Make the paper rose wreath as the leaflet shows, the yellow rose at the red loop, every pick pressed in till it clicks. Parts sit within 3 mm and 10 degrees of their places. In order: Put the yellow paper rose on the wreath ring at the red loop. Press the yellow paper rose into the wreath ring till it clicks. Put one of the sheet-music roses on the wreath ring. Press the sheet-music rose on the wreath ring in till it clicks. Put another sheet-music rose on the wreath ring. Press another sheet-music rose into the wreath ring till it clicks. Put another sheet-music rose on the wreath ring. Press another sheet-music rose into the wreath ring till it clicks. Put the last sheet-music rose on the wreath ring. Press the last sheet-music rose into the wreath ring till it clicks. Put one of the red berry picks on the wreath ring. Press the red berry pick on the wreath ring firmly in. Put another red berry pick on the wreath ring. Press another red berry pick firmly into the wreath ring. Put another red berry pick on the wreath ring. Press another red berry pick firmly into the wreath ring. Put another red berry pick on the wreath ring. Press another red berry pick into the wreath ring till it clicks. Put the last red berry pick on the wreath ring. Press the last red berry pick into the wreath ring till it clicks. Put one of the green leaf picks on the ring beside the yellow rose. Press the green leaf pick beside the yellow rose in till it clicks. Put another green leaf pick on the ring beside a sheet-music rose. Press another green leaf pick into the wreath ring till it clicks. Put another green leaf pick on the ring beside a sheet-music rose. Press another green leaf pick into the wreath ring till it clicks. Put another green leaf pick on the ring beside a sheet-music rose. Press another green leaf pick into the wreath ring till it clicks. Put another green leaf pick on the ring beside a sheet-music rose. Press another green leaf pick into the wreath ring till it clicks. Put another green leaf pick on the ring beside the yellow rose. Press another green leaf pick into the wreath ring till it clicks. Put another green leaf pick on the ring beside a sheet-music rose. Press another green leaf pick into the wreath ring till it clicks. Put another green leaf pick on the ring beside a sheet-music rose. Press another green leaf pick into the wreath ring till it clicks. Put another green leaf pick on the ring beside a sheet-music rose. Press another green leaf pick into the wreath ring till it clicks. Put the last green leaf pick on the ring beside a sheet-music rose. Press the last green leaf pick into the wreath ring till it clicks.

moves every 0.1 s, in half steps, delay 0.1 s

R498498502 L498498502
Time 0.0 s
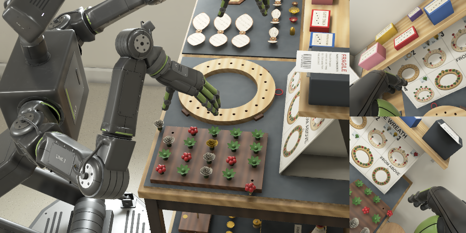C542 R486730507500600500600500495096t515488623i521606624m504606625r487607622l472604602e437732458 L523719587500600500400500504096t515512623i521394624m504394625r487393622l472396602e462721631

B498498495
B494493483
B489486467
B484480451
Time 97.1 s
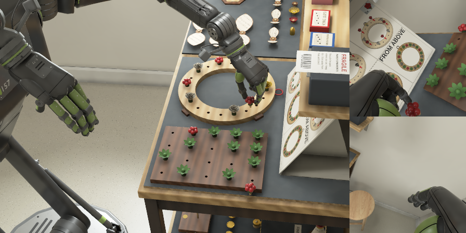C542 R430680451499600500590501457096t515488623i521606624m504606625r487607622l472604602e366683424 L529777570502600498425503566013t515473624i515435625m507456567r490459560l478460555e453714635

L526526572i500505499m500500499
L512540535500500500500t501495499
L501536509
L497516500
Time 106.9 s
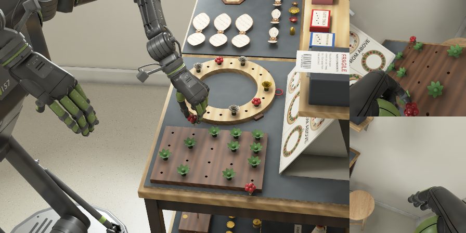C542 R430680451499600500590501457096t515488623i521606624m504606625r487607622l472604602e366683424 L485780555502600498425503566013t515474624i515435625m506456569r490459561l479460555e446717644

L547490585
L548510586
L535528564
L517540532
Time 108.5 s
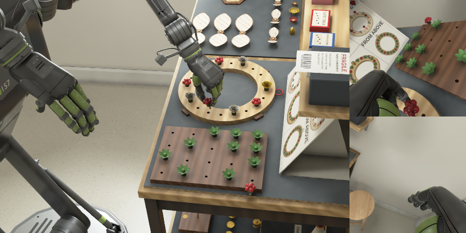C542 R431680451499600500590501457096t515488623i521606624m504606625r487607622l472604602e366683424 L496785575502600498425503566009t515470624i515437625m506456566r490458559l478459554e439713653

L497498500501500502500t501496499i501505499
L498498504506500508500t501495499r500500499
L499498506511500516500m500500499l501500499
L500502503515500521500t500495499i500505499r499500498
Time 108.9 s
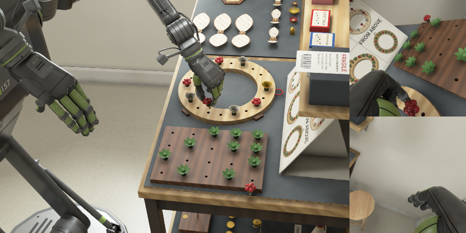C542 R430680451499600500590501457096t515488623i521606624m504606625r487607622l472604602e366683424 L496785575498600501425498566009t515470624i516438625m506456566r490458559l478459554e440713652

L500506500516500520500
L502508499516500520500
L502506499514500520500
L499506498508500511500e518498477
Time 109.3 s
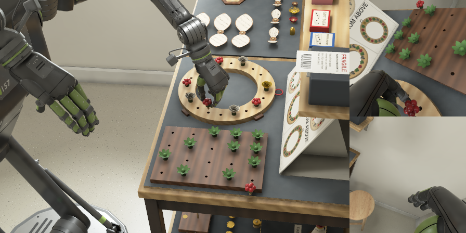C542 R431680451499600500590501457096t515488623i521606624m504606625r487607622l472604602e366683424 L496787576482598513426478564009t515471624i515438625m506456565r490458558l479459553e445714646

L497508500
L498510501
L497510500
L497506500
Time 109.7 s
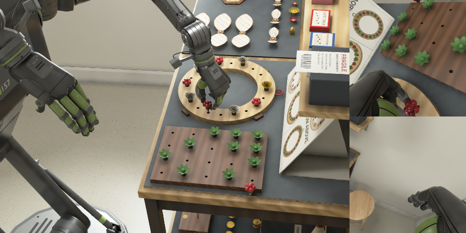C542 R430680451499600500591501457096t515488623i521606624m504606625r487607622l472604602e366683424 L496789576478597515427474564009t515471624i515438625m506456565r490458558l479459553e447714644

L497502500
L497502500
L499502498
L498506501
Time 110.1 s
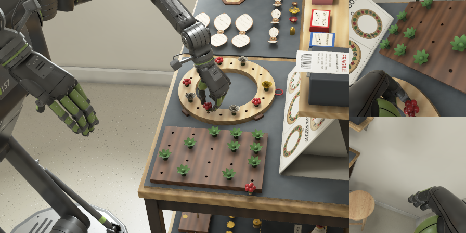C542 R431680451499600500590501457096t515488623i521606624m504606625r487607622l472604602e366683424 L496791576479597515427474564009t515471624i515438625m506456565r490458558l479459553e447714643

L498508501
hold
L497500500
hold
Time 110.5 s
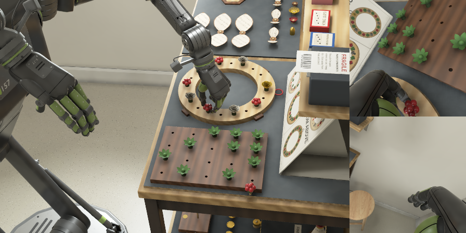C542 R431680451499600500590501457096t515488623i521606624m504606625r487607622l472604602e366683424 L496792576479597515427474564009t515470624i515438625m506456565r489458557l479459553e447715643

hold
Lt500497499i500503499
Lt500501500i500501500
Lt500502500i500498500
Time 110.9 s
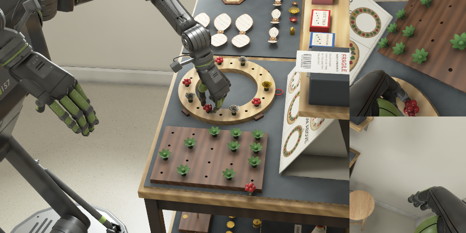C542 R431680451499600500590501457096t515488623i521606624m504606625r487607622l472604602e366683424 L496792576479597515427474564009t515471624i515438625m506456565r490458557l478459553e447715643

Lt500504500i500495500
Lt500511500i500488500m500500502r500501502l501501502
Lt500512500i500486500m500499504r500500502
Lm500501506r500501503
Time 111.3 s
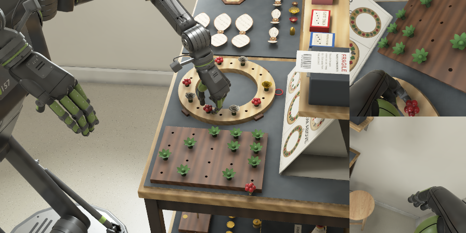C542 R430680451499600500590501457096t515488623i521606624m504606625r487607622l472604602e366683424 L496792576479597515427474564023t515480624i515428625m506456567r490459559l479460554e447715643

Lt500504501i499492501m500500506r500501506l500500502
Li499493501m500501505
Ll500500502
Li499493501r500500502l500500502
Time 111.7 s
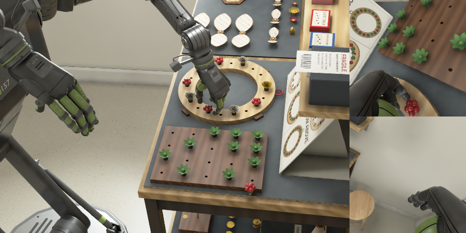C542 R430680451499600500590500457096t515488623i521606624m504606625r487607622l472604602e366683424 L496792576479597515427474564028t515484625i515425625m506456573r490460564l478460556e447715643

Li500492501m500500501
Li500492500r500500501l500500502
Li500491500
Li500491500
Li499491500
L499490498i499490500l501501501
L499472498
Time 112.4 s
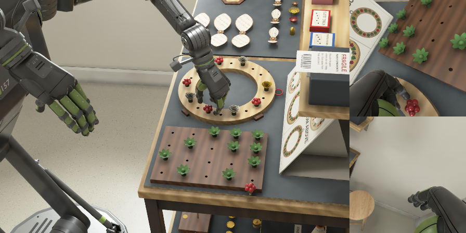C542 R430680451499600500590501457096t515488623i521606624m504606625r487607622l472604602e366683424 L496792576479597515427474563029t515484625i515423625m506456574r490460566l478460559e447715643

L499456496497502495500i500497500
L501448494491502487500i501505500
L508462490485500479500i501507500
L517488479483498475500
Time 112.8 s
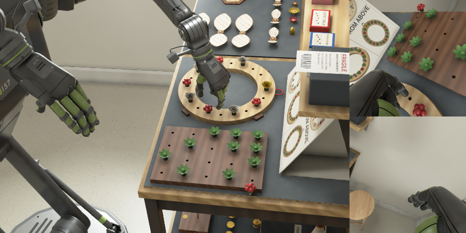C542 R430680451499600500590501457096t515488623i521606624m504606625r487607622l472604602e366683424 L498782574488599509426485565031t515484625i515419625m506456574r490460566l479461560e445712647

L519510475484500477500
L516520477485502481500
L509522484489500488500
L501520494
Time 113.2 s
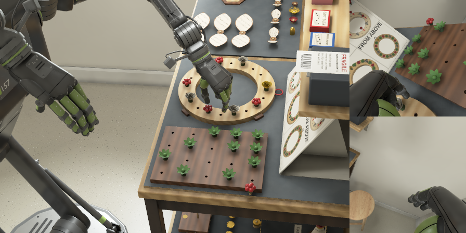C542 R431680451499600500590501457096t515488623i521606624m504606625r487607622l472604602e366683424 L502786569501600499425501566030t515484625i515422625m506456574r490460566l479461560e444714647

L497512500
hold
hold
Lt502499499
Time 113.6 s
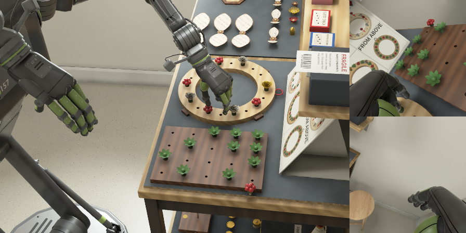C542 R430680451499600500590500457096t515488623i521606624m504606625r487607622l472604602e366683424 L502787569502600498425503566031t514485625i515422625m506456574r490460566l479461560e444715647

hold
L498500501
L500478493502498499500t503498500
L508464465500492497500t502499501
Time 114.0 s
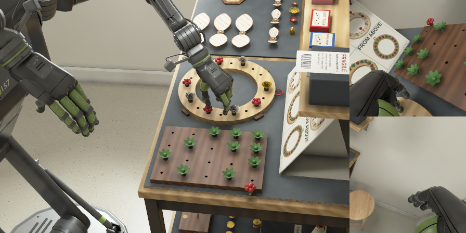C542 R431680451499600500590501457096t515488623i521606624m504606625r487607622l472604602e366683424 L502786568501600499425502566031t515485624i515422625m506456574r490460566l479461560e444715647

L515466431499486498500t500500501e537502452
L521478407500484500500
L524490401500484500500
L522496399499482498500
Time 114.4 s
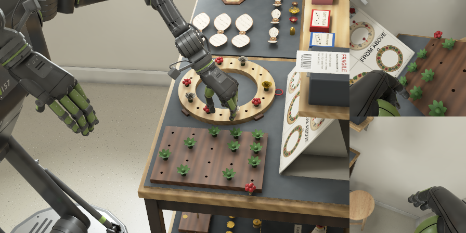C542 R430680451499600500590501457096t515488623i521606624m504606625r487607622l472604602e366683424 L506781553502600498419502558030t516485625i515422625m506456574r490460566l479461560e451716637

L524498401500482497500
L524496401502482499500
L524496401500482500500
L522496399499482498500e519506387
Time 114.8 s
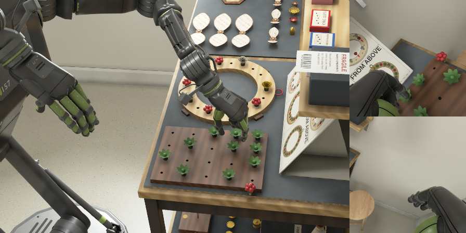C542 R431680451499600500590501457096t515488623i521606624m504606625r487607622l472604602e366683424 L512781531502600499411502546030t515485625i515422625m506456574r490460566l479461560e459721616

L524498401500484497500e509504384
L525498402500484497500e500502378
L521498405499482498500
L519496419499486498500
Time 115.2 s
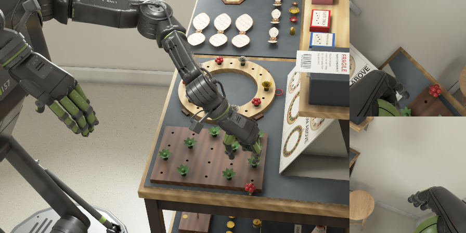C542 R430680451499600500590501457096t515488623i521606624m504606625r487607622l472604602e366683424 L518781509502600499406502535030t515484625i515422625m506456574r490460566l479461560e462722591

L515498441500490500500
L509498467499494498500
L502498489
hold
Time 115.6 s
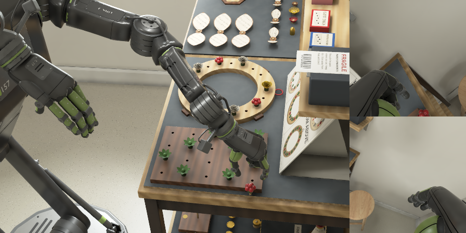C542 R430680451499600500590501457096t515488623i521606624m504606625r487607622l472604602e366683424 L521781497502600499404503528030t515484625i515422625m506456574r490460566l479461560e458722572

hold
hold
hold
hold
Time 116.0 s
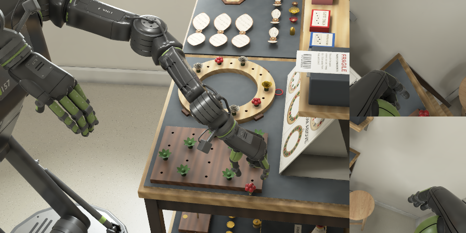C542 R430680451499600500591501457096t515488623i521606624m504606625r487607622l472604602e366683424 L521781497503600499404503528030t515484625i515422625m506456574r490460566l479461560e458722572

L498498504
hold
L499498506
hold
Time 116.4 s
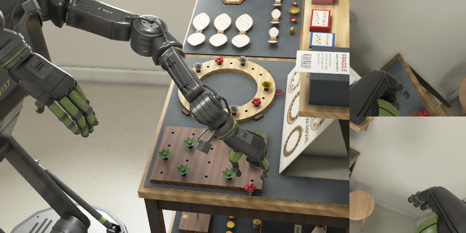C542 R430680451499600500590501457096t515488623i521606624m504606625r487607622l472604602e366683424 L521781497503600499404503528030t515484625i515422625m506456574r490460566l479461560e458722572

hold
L498514504
L496532505
L495542503
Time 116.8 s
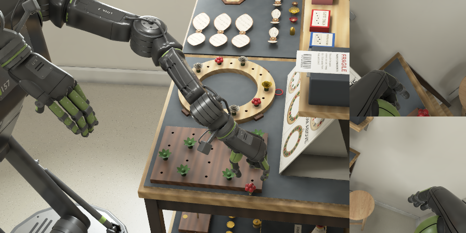C542 R430680451499600500590501457096t515488623i521606624m504606625r487607622l472604602e366683424 L521785498503600499404503528030t515484625i515422625m506456574r490460566l479461560e458724572

L498542504500498500500
L498534504
L497522502500500500500
L500508503
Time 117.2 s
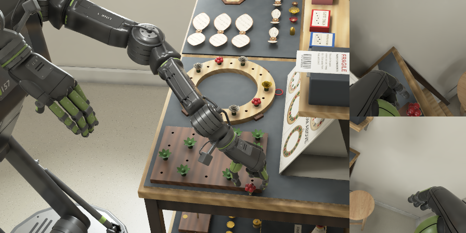C542 R430680451499600500590501457096t515488623i521606624m504606625r487607622l472604602e366683424 L520792498502600499404503528030t515484625i515422625m506456574r490460566l479461560e456727570

hold
L497498502
hold
Lt500494500i500506500
Lt500488500i500512500
Lt500488500
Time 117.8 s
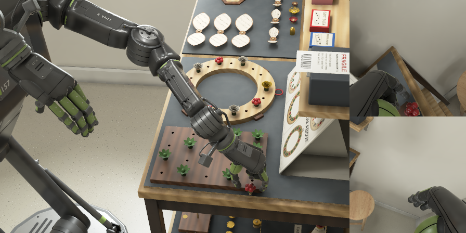C542 R430680451499600500590501457096t515488623i521606624m504606625r487607622l472604602e366683424 L520793498502600499404503528026t515482625i515425625m506456574r490460566l479461560e455728569

Lt499489500i500511500
Lt500496499i500504499m500500499r500500499l500500499
Lt500496499i500505499m500500497r500500497l501500497
L498494504t501493498i501507498
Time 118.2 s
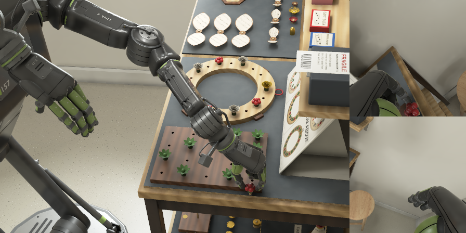C542 R430680451499600500590501457096t515488623i521606624m504606625r487607622l472604602e366683424 L520793498502600499404503528013t515473625i515434625m506456573r490460565l479461559e455728569

L500480503m500500497r500500497
L501458504m500500497r500500497l500500498
L502432513500502500500m500500497l500499498e518466526
L502418528500504500500m500500497r500499498e525458543
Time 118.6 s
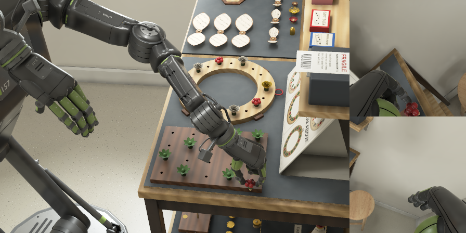C542 R430681451499600500590501457096t515488623i521606624m504606625r487607622l472604602e366683424 L521785498503600499404503528012t515472624i515434625m507456569r490460561l479461556e458724573

L506440561500506500500e526472572
L514472593500508500500m500500498r500499498l500499498e520490596
L517492608501510502500e510500602
L516498611500510503500e504498600
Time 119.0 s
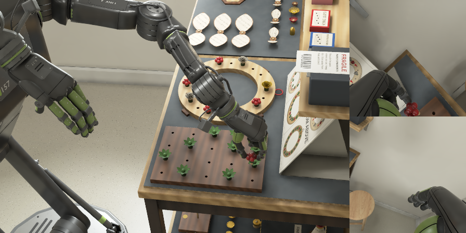C542 R430680451499600500590501457096t515488623i521606624m504606625r487607622l472604602e366683424 L523777512503600499406503533012t515472624i515434625m507456567r490459560l479460554e462720586

L515498609498510501500e499494596
L515498609500508500500
L515498606500508500500
L515498606500508500500
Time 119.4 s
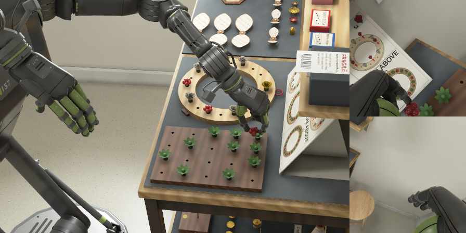C542 R430680451499600500590501457096t515488623i521606624m504606625r487607622l472604602e366683424 L526777536503600499408503539012t515472624i515434625m507456566r490459559l478459553e462719608

L515498606501510502500
L515498606501510502500
L515498606500508500500e477486562
L514498607500508500500e475486559
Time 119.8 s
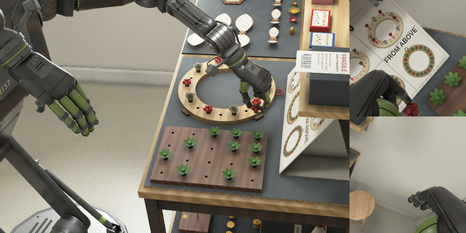C542 R431680451499600500590501457096t515488623i521606624m504606625r487607622l472604602e366683424 L531777562502600499411502546012t515472624i515434625m507456566r490459559l478459553e456717629

L515496606498508501500e473488553
L514498605498508501500
L515498606500510500500
L515498606500510500500
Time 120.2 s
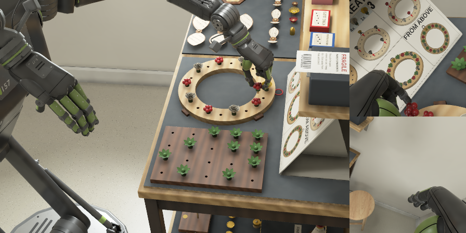C542 R430680451499600500590501457096t515488623i521606624m504606625r487607622l472604602e366683424 L534777583502600498414502551012t515472624i515434625m507456566r490459559l478459553e451715637

L515498606500508500500
L514500605502508499500
L514508600502510499500
L511518590500508500500
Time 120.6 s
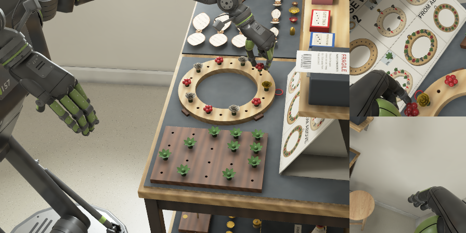C542 R431680451499600500590501457096t515488623i521606624m504606625r487607622l472604602e366683424 L537777606502600498417503556012t515472624i515434625m507456566r490459559l478459553e447716643

L506532554500506500500
L501540519
L498526501
hold
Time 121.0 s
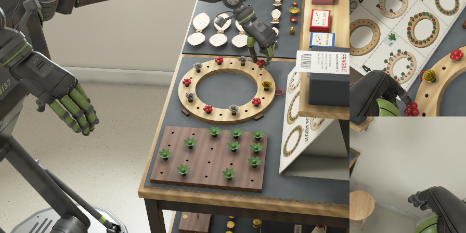C542 R431680452499600500590501457096t515488623i521606624m504606625r487607622l472604602e366683424 L539785616502600498419502559012t515472624i515434625m507456566r490459559l478459553e447720642

L497496500
hold
hold
hold
L498496497
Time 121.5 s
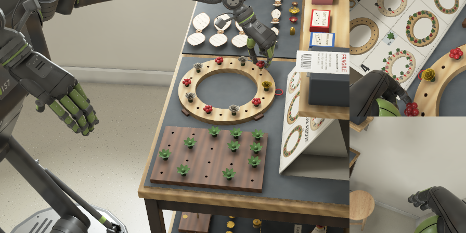C542 R431680451499600500590501457096t515488623i521606624m504606625r487607622l472604602e366683424 L539785616502600498419503559012t515472624i515434625m507456566r490459559l478459553e447721641

hold
hold
hold
L499504498t500492498i501508498r500499500
L500512497m500499499r500499499
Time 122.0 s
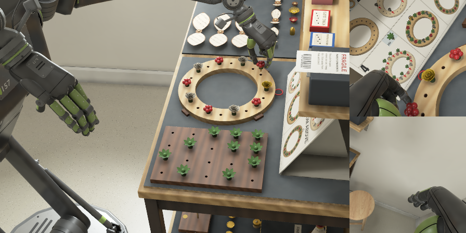C542 R431680451499600500590501457096t515488623i521606624m504606625r487607622l472604602e366683424 L539785616502600498419503559012t515472624i515434625m507456566r490459559l478459553e447720641

L498514497
L498510497l500499499
L497506500m500500499r500499499
L497504500
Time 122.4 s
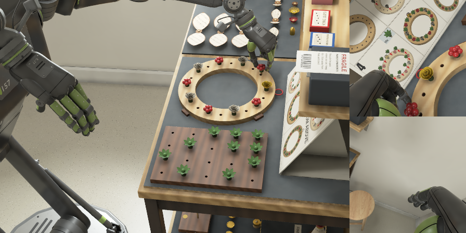C542 R431680451499600500590501457096t515488623i521606624m504606625r487607622l472604602e366683424 L540788615502600498419503559012t515472624i515434625m507455565r490458558l478459553e448722640

L497502500
L496502498
L496508498
L496512498
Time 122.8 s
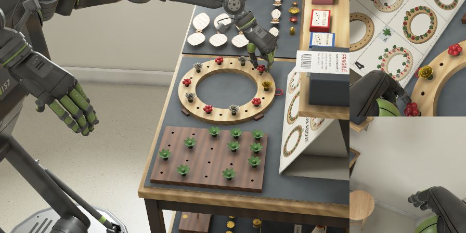C542 R430680451499600500590500457096t515488623i521606624m504606625r487607622l472604602e366683424 L539789616502600498419503559012t515472624i515434625m507455565r490457557l478458552e448723639

L499508498
hold
hold
Lt501494499i501505499
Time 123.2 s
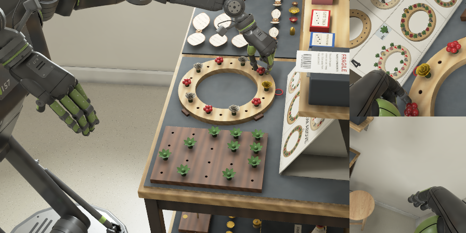C542 R431680451499600500590501457096t515488623i521606624m504606625r487607622l472604602e366683424 L539791616502600498419502559012t515473624i515435625m507455565r490457557l478458552e448724638

Lt500498500i500502500
Lt500501500i500499500
Lt500503500i500497500
Lt500505500i500495500
Lt500512499i500488500m500501504r500501502l500500502
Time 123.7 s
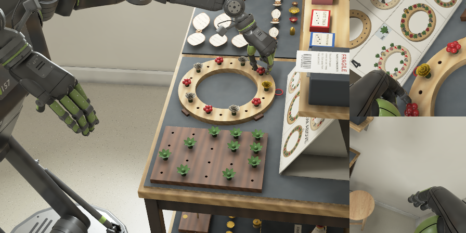C542 R431680451499600500590501457096t515488623i521606624m504606625r487607622l472604602e366683424 L539791615502600499419502559015t515475625i515433625m507455565r490457557l478458552e448724638

Lt500510500i500490500m500500506l501503503
Lt500506500m500500506r500503504l500501503
Lm499500505r500503504
Lm499501504l500500502
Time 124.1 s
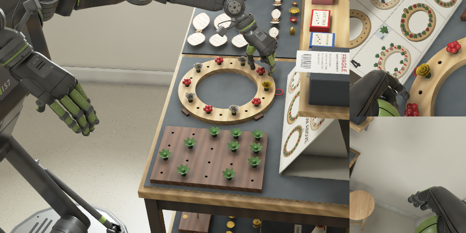C542 R431680451499600500590501457096t515488623i521606624m504606625r487607622l472604602e366683424 L540792615502600499419503559031t515485624i515422625m507456570r490459560l478460555e448724638

Lr500500502
L496488498r500500502
L498476497l501500502
L499468496r500500502e503480505
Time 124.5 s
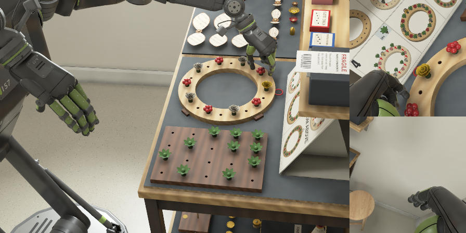C542 R431680451499600500590501457096t515488623i521606624m504606625r487607622l472604602e366683424 L539791615502600499419503559030t515485624i515422625m506457574r490461563l478460557e448724639

L504466492r500499501
L520476484r500499501l500500501
L532492473
L526502475r500499501
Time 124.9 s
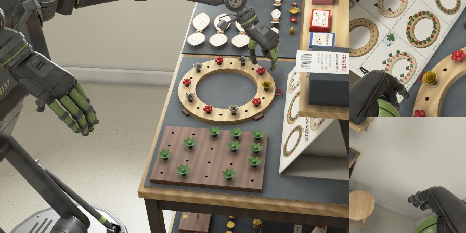C542 R430680452499600500590500457096t515488623i521606624m504606625r487607622l472604602e366683424 L542785614502600498419503559030t515485624i515422625m506457574r491460565l479460559e450721637

L512504486l500501501
L500508497
L496510501
hold
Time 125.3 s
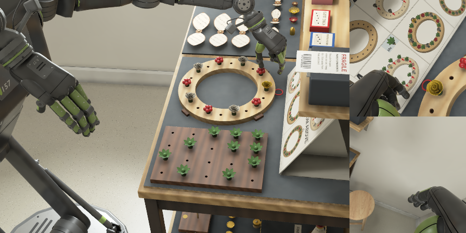C542 R430680451499600500591501457096t515488623i521606624m504606625r487607622l472604602e366683424 L546786610502600498419503559031t515486624i515422625m506457574r491460566l478461560e454722630

hold
Lt501499500
L497510500
hold
